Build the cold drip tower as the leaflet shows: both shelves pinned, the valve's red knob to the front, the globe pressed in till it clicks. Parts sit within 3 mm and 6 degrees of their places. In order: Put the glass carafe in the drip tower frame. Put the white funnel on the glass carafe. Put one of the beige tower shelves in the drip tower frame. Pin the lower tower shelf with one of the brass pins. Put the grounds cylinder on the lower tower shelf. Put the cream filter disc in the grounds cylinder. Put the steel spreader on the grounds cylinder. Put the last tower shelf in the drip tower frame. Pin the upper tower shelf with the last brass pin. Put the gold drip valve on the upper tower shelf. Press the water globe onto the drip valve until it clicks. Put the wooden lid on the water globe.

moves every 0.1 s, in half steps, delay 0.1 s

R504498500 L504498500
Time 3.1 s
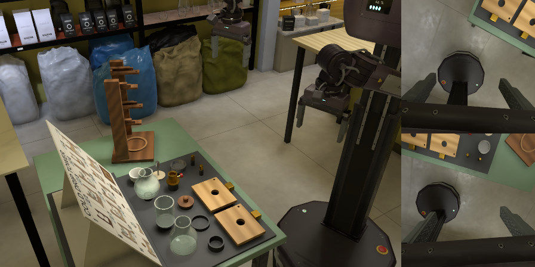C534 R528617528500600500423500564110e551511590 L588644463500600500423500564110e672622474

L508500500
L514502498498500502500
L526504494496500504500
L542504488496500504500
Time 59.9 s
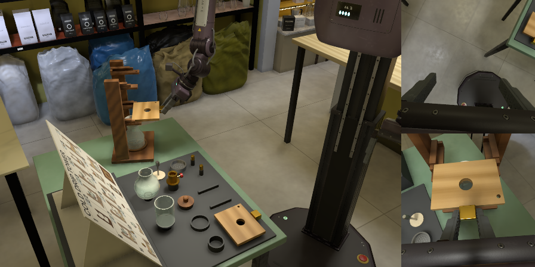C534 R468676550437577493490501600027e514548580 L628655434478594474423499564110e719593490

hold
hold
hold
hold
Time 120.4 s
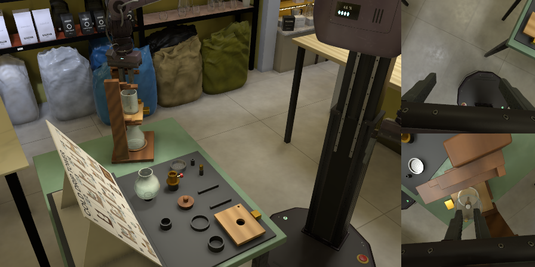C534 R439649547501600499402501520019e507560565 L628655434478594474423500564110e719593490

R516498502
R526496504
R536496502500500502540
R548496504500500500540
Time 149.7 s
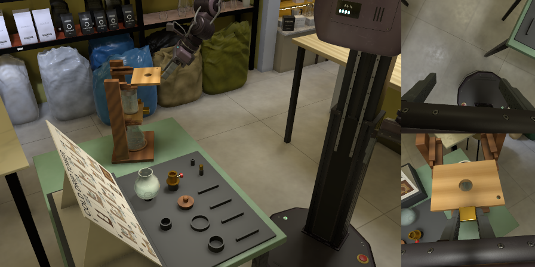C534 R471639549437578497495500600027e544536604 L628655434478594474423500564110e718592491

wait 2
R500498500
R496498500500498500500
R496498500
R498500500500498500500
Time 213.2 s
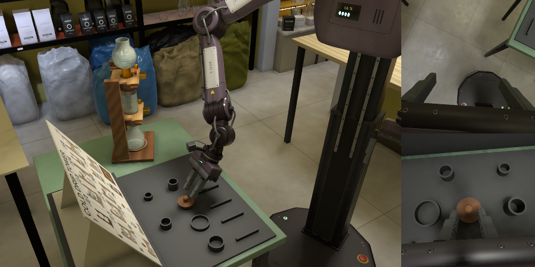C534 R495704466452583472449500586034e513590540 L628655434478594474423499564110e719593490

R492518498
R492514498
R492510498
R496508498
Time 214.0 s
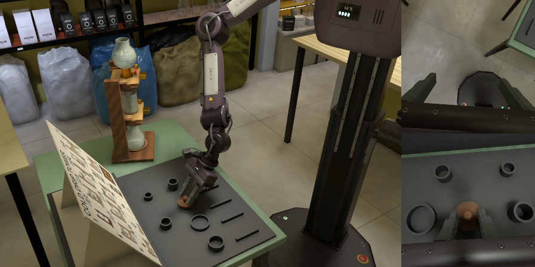C534 R492710465452583472449500586034e515593536 L628655434478594474423499564110e719593490

hold
R502498500
hold
hold
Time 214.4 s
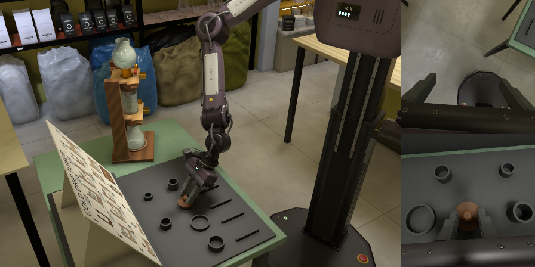C534 R492710465451583472449499586026e515593536 L628655434478594474423499564110e719593490

hold
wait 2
R500494500
R500490500e494490500
R500482502
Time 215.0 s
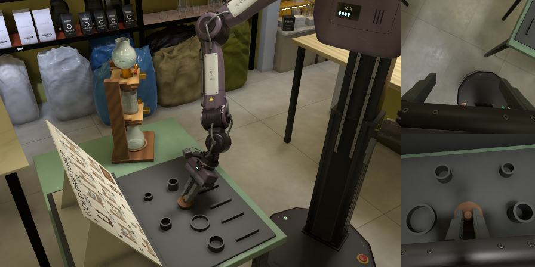C534 R492709465452583472449499586016e515593536 L628655434478594474423499564110e719593490

R502476502
R502466502
R500456506
R496448512
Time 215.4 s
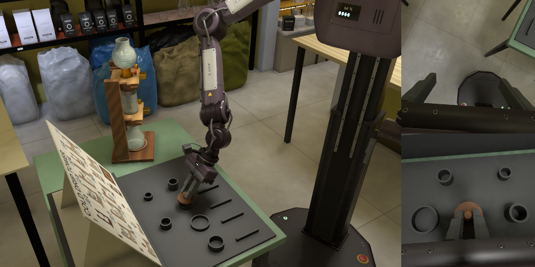C534 R491704465451583472449499586016e513590539 L628655433478594474423499564110e719593490

R494440520500502500500e482462534
R490430526500506500500
R486424530500506500500
R484416536500506500500
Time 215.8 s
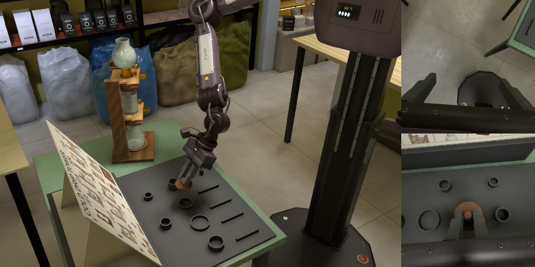C534 R490691469451583473451500587016e509582547 L628655434478594474423499564110e719593490

R484410540500506500500
R484410540500508500500e496444552
R484412538500508500500
R486414538500508500500
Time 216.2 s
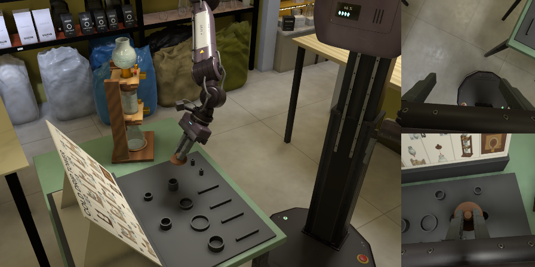C534 R485670478450583475456500590016e508567563 L628655434478594474423500564110e719593490

R486414540500506500500
R486416540500506500500
R484418540502508500500
R478418546502508500500
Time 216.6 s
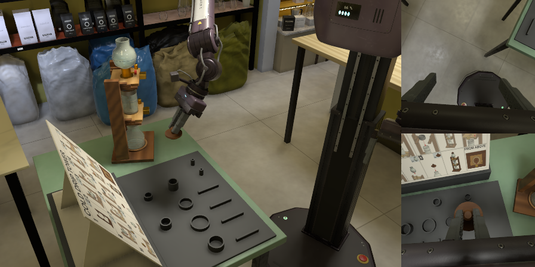C534 R482654486449583477460500592016e510560571 L628655434478594474423500564110e719593490

R472416550500508500500
R470418554500510500500
R472422554500510500500
R470424554500508502500
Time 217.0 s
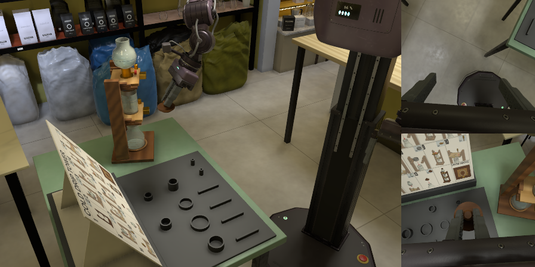C534 R476636497448583481466500594016e515550581 L628655434478594474423500564110e719593490

R470426552500508502500e534480540
R470426552502508500500
R470424554502508500500
R468424556500510500500
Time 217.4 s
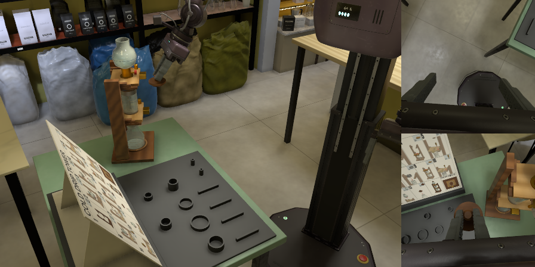C534 R469619508446583484471500596016e523545590 L628655434478594474423500564110e719594490

R466424556500510500500
R468426558500508500500
R470430556500508500500
R468442552500508500500
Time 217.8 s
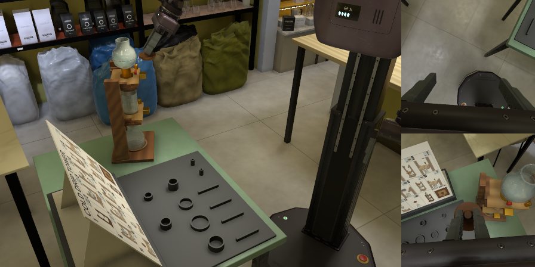C534 R461603521446583488478500598016e530542596 L628655434478594474423500564110e719594490

R464456546500508500500
R460470546502508502500
R458482546502506502500
R460492544500506502500
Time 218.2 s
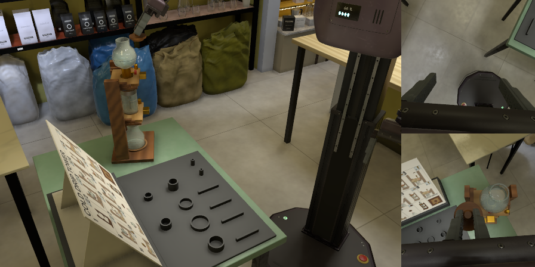C534 R453593532445583491484500599016e532541598 L628655434478594474423500564110e719594490

R462498542500506500500
R464502542500506500500
R466504536500506502500
R474506530
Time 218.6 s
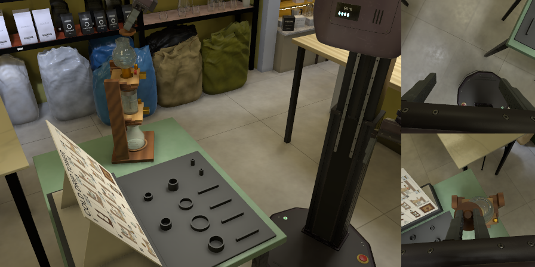C534 R444593541445583494488500599016e533540598 L628655434478594474423500564110e719594490

R482508522500502500500
R490508516500502500500
R496508508
R502504504
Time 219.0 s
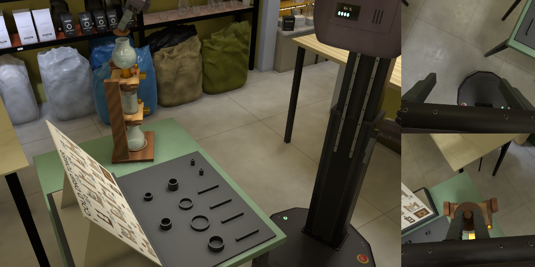C534 R438596546444583495490500600016e533540598 L628655434478594474423500564110e719594490

R504502502
hold
hold
hold
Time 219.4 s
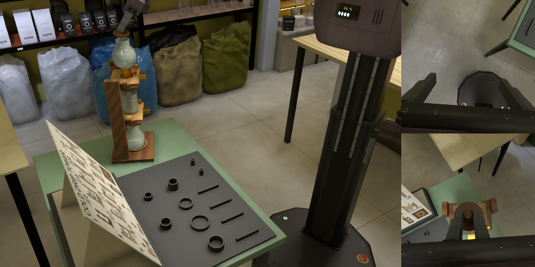C534 R438596547444583495490499600016e533540598 L628655434478594474423500564110e719594490

R504498500
R504502500
R504504500
R504506500
R504506500
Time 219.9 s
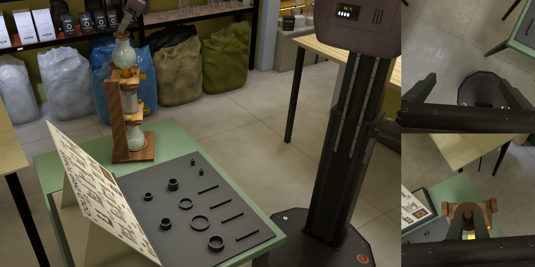C534 R438597547444583495490500600016e533540598 L628655434478594474423500564110e719594490

R504506500
R504506500
R504504500
R504504500
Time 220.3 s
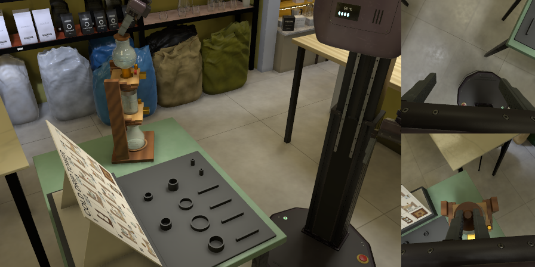C534 R438599547444583495490499600016e533540598 L628655434478594474423500564110e719594490

R504504502
R504504502
R504504500
R504504498
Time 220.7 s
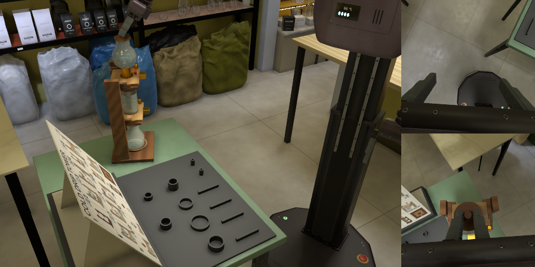C534 R438601547444583495490500600016e534540599 L628655434478594474423500564110e719594490

hold
R504502500
R504502500
R504502500
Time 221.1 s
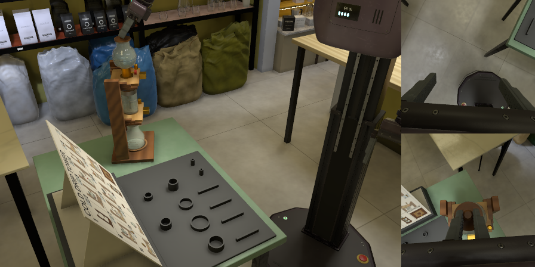C534 R438602547444583495490499600016e533540598 L628655434478594474423500564110e719594490

R504498500
hold
R502498500
hold
hold
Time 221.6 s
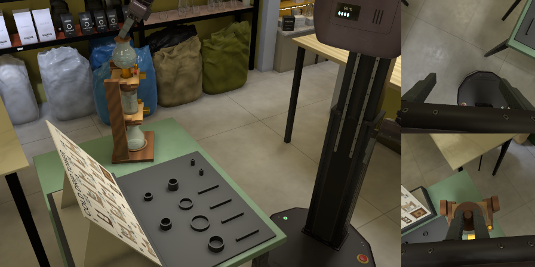C534 R438602547444583495490499600016e533540598 L628655434478594474423500564110e719594490

hold
R504498502500500500524
hold
hold
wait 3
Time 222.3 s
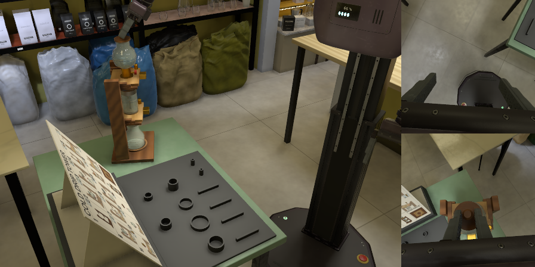C534 R439602547444583495490499600036e533539598 L628655434478594474423500564110e719594490

hold
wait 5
R504494500
R506492500
R510486502
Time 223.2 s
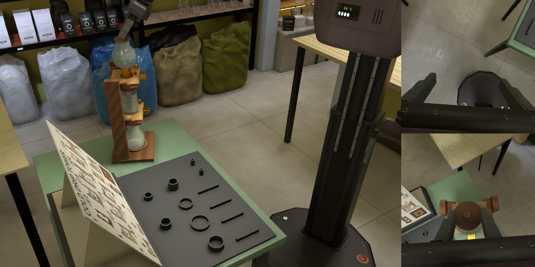C534 R439601547444583495490499600040e534539599 L628655434478594474423500564110e719594490

R516478502
R522474504
R530476506
R542480512
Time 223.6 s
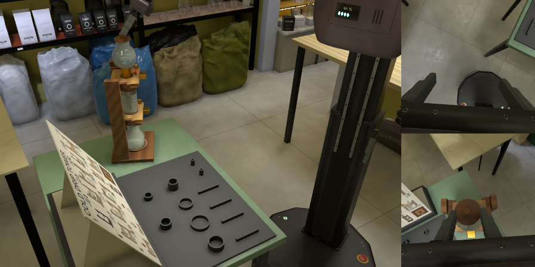C534 R441598547444583495490499600040e535539600 L628655434478594474423500564110e719594490

R550484516
R558488520500500500540
R564492522
R566498522
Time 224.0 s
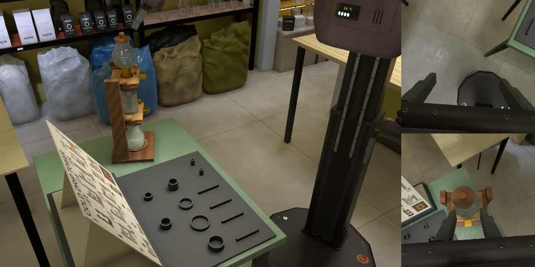C534 R451594551444583495490499600040e544537604 L628655434478594474423500564110e719594490

R566502522
R558504520
R550504518
R538502516e540508510
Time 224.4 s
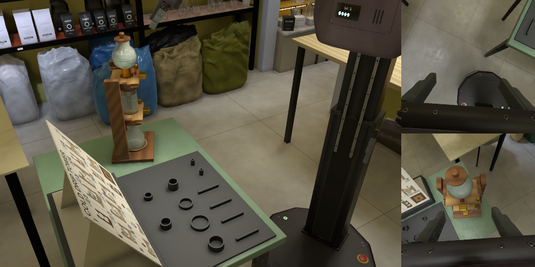C534 R466595556444583495490499600080e561535609 L628655434478594474423500564110e719594490

R522498510
R510498506
R506500502
hold
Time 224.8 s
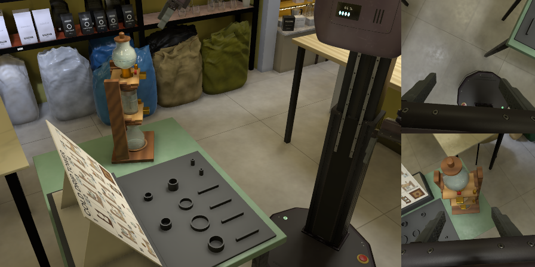C534 R470595558444583495490500600080e564536610 L628655434478594474423500564110e719593490

R502498498
hold
hold
hold
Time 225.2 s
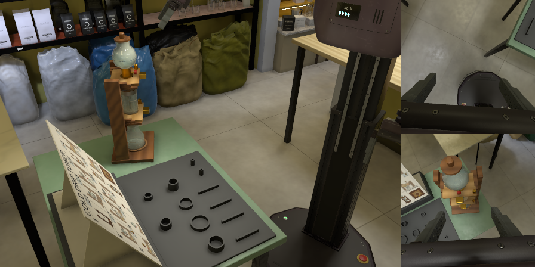C534 R470595558444583495490500600080e564536610 L628655434478594474423500564110e719593490

hold
hold
hold
hold
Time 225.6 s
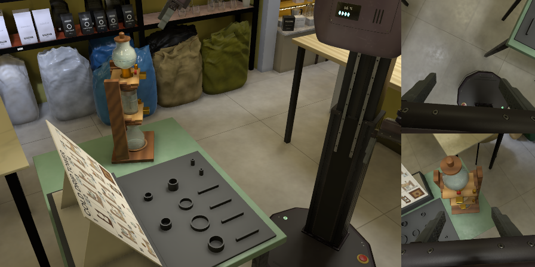C534 R470595558444583495490500600080e564536610 L628655434478594474423500564110e719593490

done
